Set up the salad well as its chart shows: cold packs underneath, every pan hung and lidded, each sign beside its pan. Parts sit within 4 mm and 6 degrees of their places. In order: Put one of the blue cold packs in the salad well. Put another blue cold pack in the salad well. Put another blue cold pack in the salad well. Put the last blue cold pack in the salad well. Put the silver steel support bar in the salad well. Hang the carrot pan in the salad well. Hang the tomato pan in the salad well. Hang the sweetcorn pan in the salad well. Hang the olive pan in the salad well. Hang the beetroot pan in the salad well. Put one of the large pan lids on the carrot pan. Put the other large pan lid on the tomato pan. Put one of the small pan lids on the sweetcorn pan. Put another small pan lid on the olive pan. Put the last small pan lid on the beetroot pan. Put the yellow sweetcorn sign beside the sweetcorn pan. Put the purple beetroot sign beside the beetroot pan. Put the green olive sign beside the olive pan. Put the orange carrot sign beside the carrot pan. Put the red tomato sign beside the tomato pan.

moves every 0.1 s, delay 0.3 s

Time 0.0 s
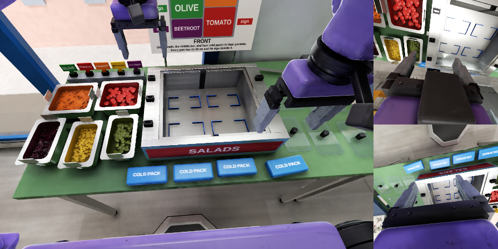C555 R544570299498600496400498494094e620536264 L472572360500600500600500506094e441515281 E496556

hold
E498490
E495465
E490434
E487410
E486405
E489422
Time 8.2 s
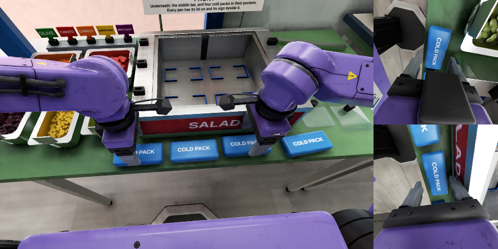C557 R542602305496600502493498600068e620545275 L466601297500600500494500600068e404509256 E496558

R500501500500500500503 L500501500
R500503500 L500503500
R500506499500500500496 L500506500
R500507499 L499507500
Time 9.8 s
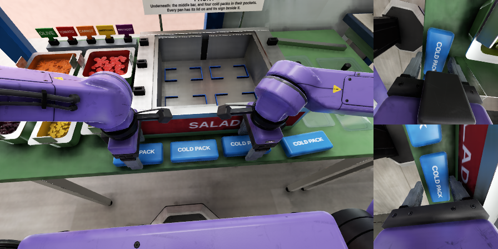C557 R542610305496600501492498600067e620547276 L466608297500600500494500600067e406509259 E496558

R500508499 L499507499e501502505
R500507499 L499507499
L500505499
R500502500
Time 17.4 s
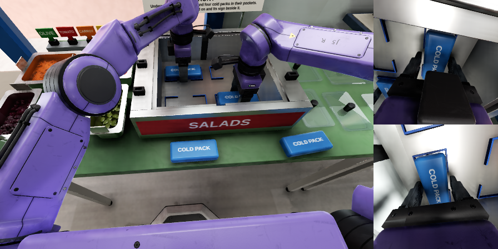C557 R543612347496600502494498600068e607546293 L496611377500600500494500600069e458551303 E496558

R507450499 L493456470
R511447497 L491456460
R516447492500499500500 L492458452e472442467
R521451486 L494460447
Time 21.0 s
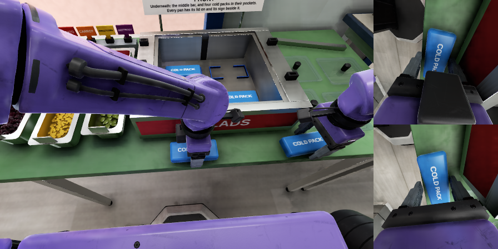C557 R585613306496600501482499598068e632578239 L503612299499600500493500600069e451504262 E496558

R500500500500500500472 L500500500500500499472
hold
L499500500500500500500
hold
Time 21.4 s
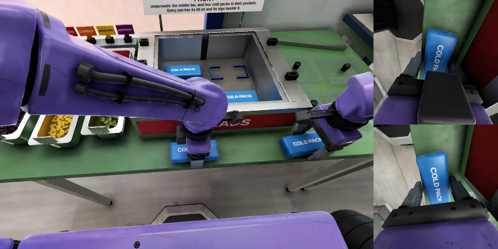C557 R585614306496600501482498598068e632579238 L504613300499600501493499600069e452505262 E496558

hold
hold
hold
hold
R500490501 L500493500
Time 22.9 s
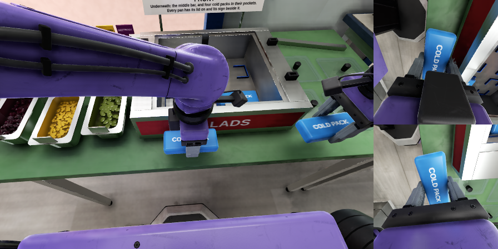C557 R584589307496600501482498598055e632571248 L501595299500600501495499600056e442501256 E496558

R497488503 L497490499
R497488503 L497491499
R497489503 L498491499e493500500
R497489504 L498491500
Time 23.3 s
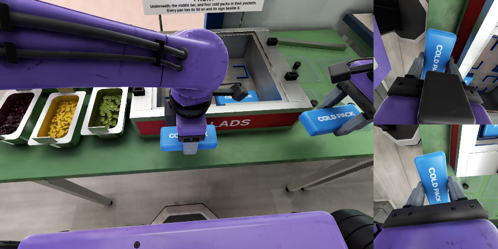C557 R583583308496600501482499598055e632568252 L499591299499600501496499600056e439500254 E496558

R495489507e498488507 L497488501
R487490522500501500500e494475516 L493479503500501500500e487500499
R478492538500502500500 L489471508
R470495551501503500500 L487475520
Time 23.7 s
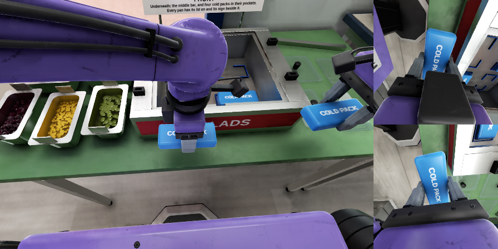C557 R582580309496600501482498598055e631565254 L499588299500600501496499600056e437500253 E496558

R465497556501503500500 L487483533499499500500e494506515
R465500557501503501500 L489493541499498500500
R466500557501503501500 L491498545500497500500
R466500556501503501500 L494501546
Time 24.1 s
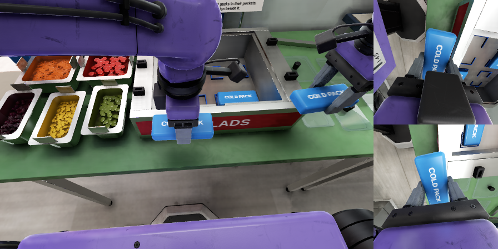C557 R576577320496600500484499599055e628555263 L496580302500600501497499600056e433500253 E496558

R466500555501503501500 L498502546501498500500e511511529
R465502556501503501500 L503505545
R464506556 L508508544
R462512554501502500500 L512511542
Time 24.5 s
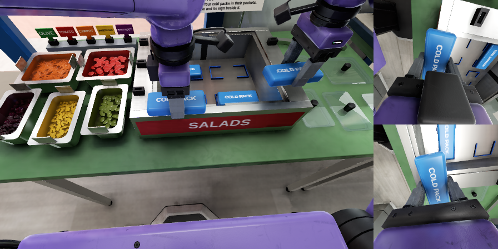C557 R565576339496600500487499599055e618545278 L493578317500600500495500600056e434503261 E496558

R462518550502503500500 L514515539e520520531
R465525547 L512524531
R470532544501502501500 L508533522
R479542538 L504540512
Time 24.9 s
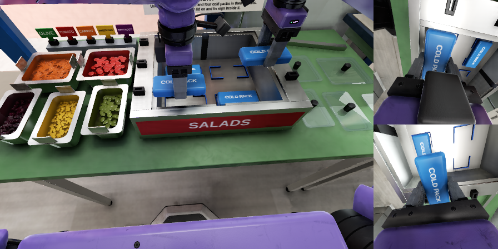C557 R553578358496600500490499600055e603541293 L495581332500600500494500600056e440508272 E496558

R488549531501501500500 L502541505e505511514
R494550523 L501539501
R498545517 L501533499
R498535510 L501525498
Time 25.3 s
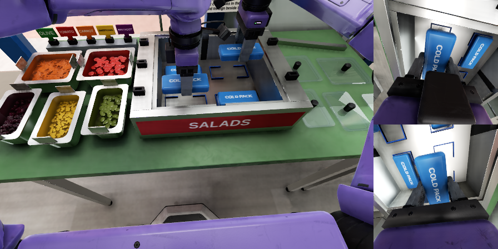C557 R543588374496600501493499600055e589545304 L498591341500600500494500600056e446514280 E496558

R499524504 L500517498
R499513501 L500509499
hold
L500500499
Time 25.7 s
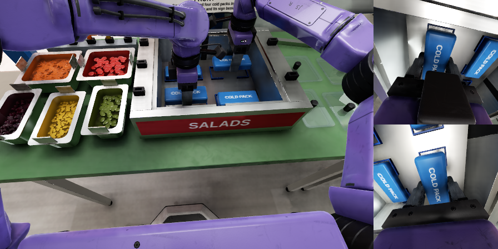C557 R541605381497600501494498600055e586552308 L498604342500600500494500600056e447517284 E496558

hold
hold
hold
hold
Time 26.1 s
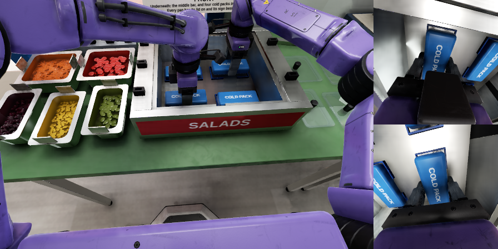C557 R541608382496600502494498600055e586554309 L498606341500600501494499600056e447518285 E496558

L500500500
R500500499 L500501501
R500502500 L501502501
R500503500 L501504501
R500504501 L501505500
R500504500 L501505500
R500505500 L501505500
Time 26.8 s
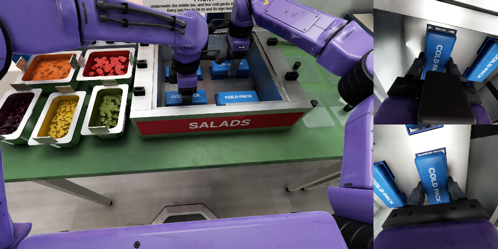C557 R541608382496600502494498600055e586554309 L498607342500600500494499600056e448518285 E496558

R500505499 L501505500
R500505499 L500506500
R499505499e502507501 L500506499
R500499500e500500500 L500499500
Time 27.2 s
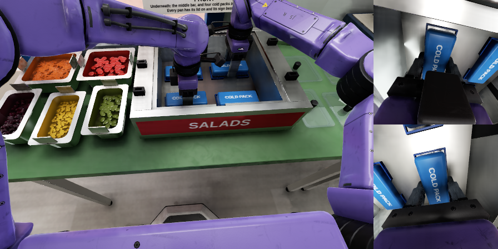C557 R541610382496600502494498600055e586555309 L499609342500600501494499600056e448519285 E496558

R500497500
hold
hold
hold
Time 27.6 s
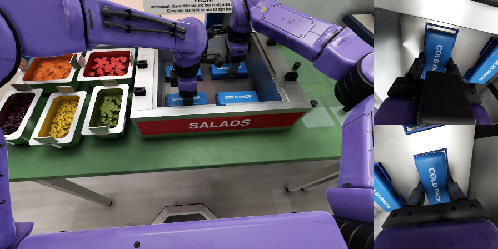C557 R541612382496600502494498600055e587557310 L499610342502600501494499600056e448519286 E496558

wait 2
L499499499
R500500500 L498499499
R500501500 L498500499
R500502500 L498501499
R500502500 L499502499
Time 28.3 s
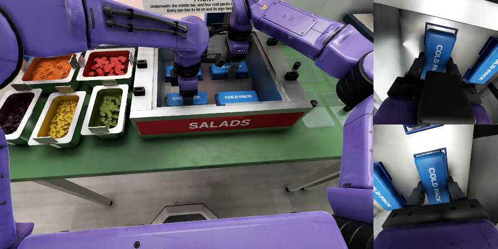C557 R541611382496600502494498600055e586556309 L499609342500600501494499600056e449519286 E496558

R500502500 L499503500
L499503500
R500501500 L499503500
R500502499 L500502500
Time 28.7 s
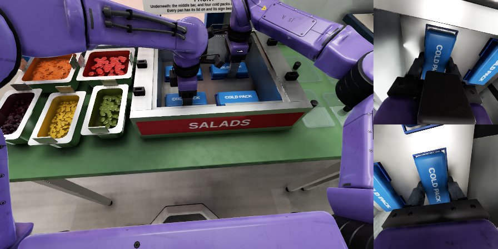C557 R541612382496600502494498600055e586556309 L498610342500600501494499600056e448519286 E496558

R500502499500500500500 L500502500
hold
R500503500
R500499500 L500499500
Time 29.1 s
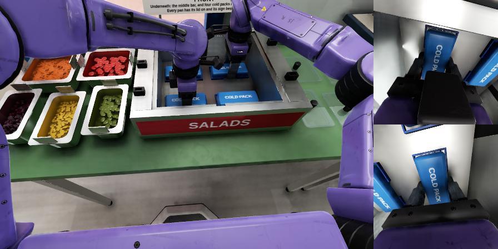C557 R541612382496600502494498600055e586557309 L498611342500600501494499600056e448519286 E496558

hold
hold
hold
hold
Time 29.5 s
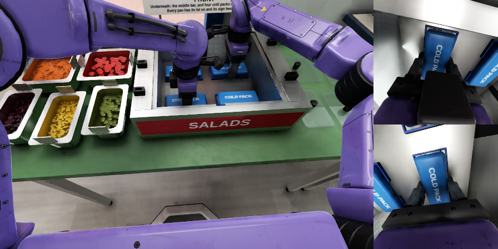C557 R541612382496600502494498600055e586557310 L498611342499600501494499600056e449519286 E496558

hold
R500500500500500500515 L500500499500500500514
R499500500500500500513 L500500499500500500513
hold
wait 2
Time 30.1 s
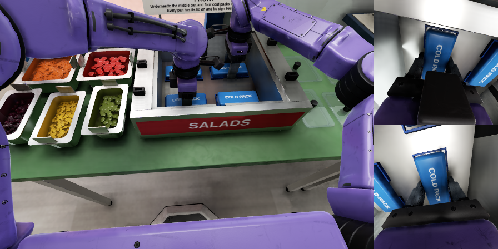C557 R541612382496600502494498600070e586556309 L498611342500600501494499600069e449519286 E496558

L500500500
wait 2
R500499499 L500499500
R500495499e501495500 L500495500e501495500
R500487500e501488500 L500488500e501488500
R500479500e500479500 L500479500e501479500
R500472500e500473500 L500472500e500474499
